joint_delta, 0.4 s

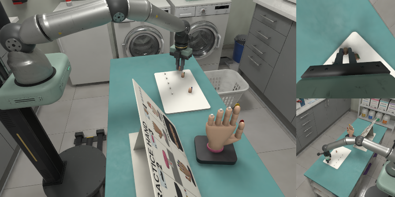R joints -4 75 27 50 -30 60 -20, 714 177 38, 0 0 -100, 73 -68 0, 16. Torso joints 593. Base. Camera 452 -766 623, 6 77 -64, 99 -12 -5

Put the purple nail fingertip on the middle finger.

R543421498560524515526484 B500500500
